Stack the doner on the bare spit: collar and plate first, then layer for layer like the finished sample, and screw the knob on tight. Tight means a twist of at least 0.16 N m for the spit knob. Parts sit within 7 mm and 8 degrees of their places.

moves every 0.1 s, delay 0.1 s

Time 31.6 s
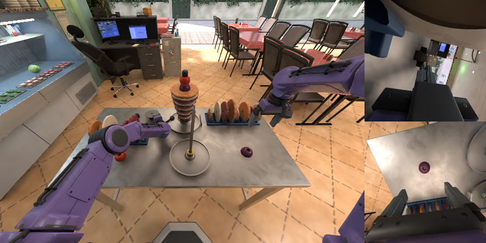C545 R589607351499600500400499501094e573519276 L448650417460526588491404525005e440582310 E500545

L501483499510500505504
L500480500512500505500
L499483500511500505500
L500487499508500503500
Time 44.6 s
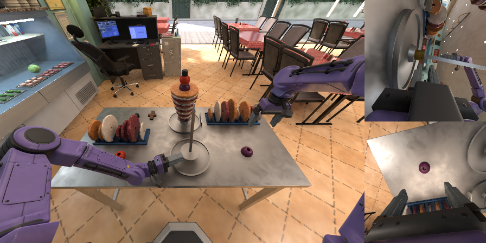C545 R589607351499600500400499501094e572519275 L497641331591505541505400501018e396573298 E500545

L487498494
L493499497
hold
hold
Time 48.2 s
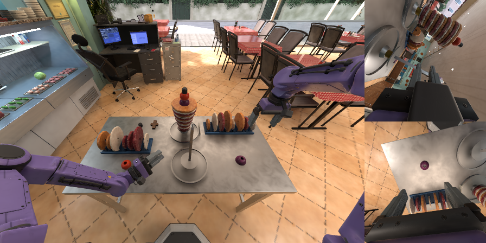C545 R589607351499600500400499501094e573519276 L470642337573498568472408527022e382576287 E500545

L472502509489488490504
L472504509489488490500e490503487
L473504510489488489500e490503487
L473504510489487489500
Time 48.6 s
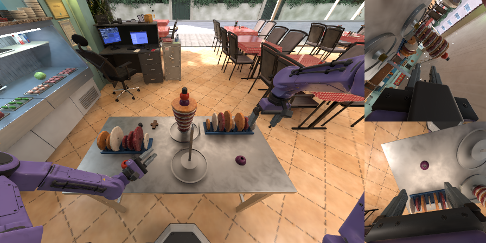C545 R589607351499600500400499501094e572519276 L459644340561500579455417535026e378576283 E500545

L473503509489487490500
L472503509489488490500
L473503509488488490503
L472504509488488489500
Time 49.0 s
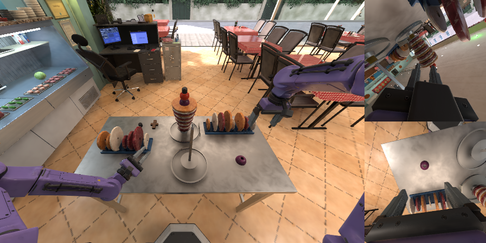C545 R589606351499600500400499501094e572519275 L448645344548505587439430537026e375576278 E500545

L473504508489487490500
L472505508489487490497
L473504508489488490500
L473504508489488489500
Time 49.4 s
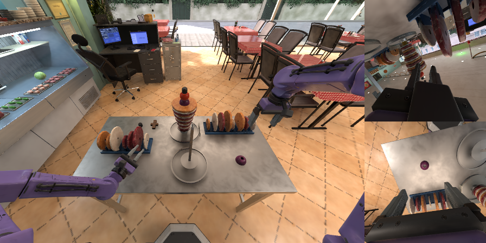C545 R589606351499600500400499501094e573519275 L438647347535513593425445536026e372574273 E500545

L473504508489488490500
L473505507488487490500
L473505507488488490500
L473506507488488490505
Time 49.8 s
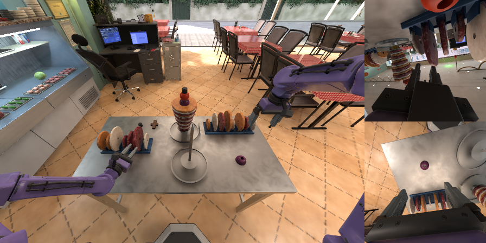C545 R589606351499600500400499501094e573519275 L428649350523523595413461530026e370572269 E500545

L473506508489488490500
L472506507489487490500e495498487
L472506507488487489500
L471505507488487489500
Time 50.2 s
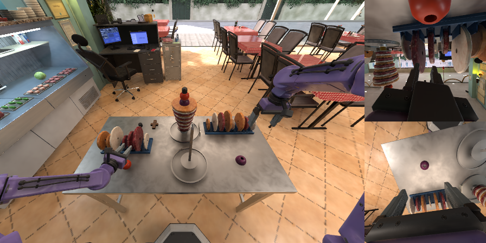C545 R589607351499600500400499501094e572519275 L417652352512535593405477520031e368571264 E500545

L472505507488488490500
L474505507489488491503
L476507508490489491500
L481513510492491493496
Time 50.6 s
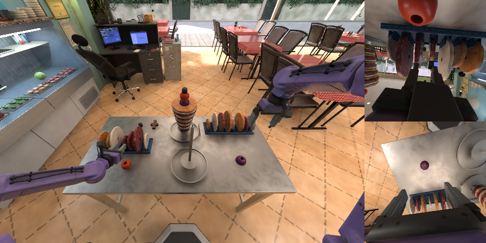C545 R589607351499600500400499501094e573519276 L407654355503548588401492507034e367569260 E500545

L487519511494494495500
L493521511
L497519510
L499512507
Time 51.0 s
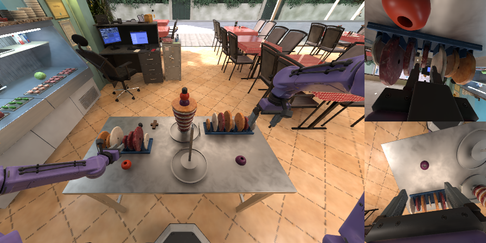C545 R589607351499600500400499501094e573519276 L403661359500553585400498501030e369569265 E500545

L500507504500499500500
hold
hold
hold
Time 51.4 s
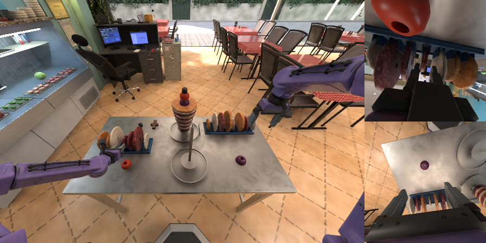C545 R589607351499600500400499501094e572519276 L403663360499553585400499500030e370570269 E500545

L501500501
L501501502500501500503
L503503504
L504504507500500500494
L503506510
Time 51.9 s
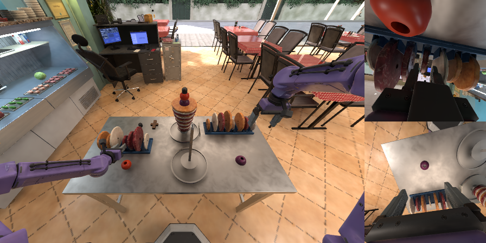C545 R589607351499600500400499501094e573519276 L403664362500553585400499501033e371571270 E500545

L502507512
L501508513
L501507513
L500505510
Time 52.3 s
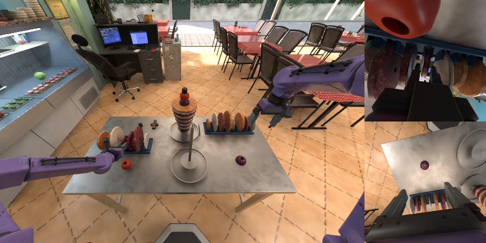C545 R589607351499600500400499501094e573519276 L404667366499553585400498500027e373572275 E500545

L500503506
hold
hold
hold
L500500500500500500495
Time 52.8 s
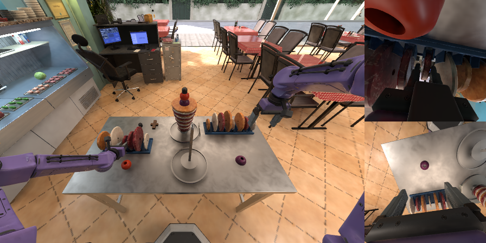C545 R589607351499600500400499501094e572519276 L404668368499553585400499500027e375572278 E500545

hold
L500500500500500500495
hold
L500500500500500500495
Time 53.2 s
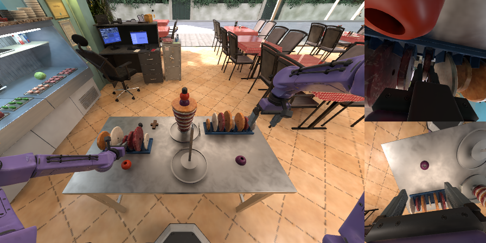C545 R589607351499600500400499501094e573519276 L404668368499553585400499500017e375572278 E500545

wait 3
L500500500500500500495
hold
hold
L500498499500500500504
L500496499
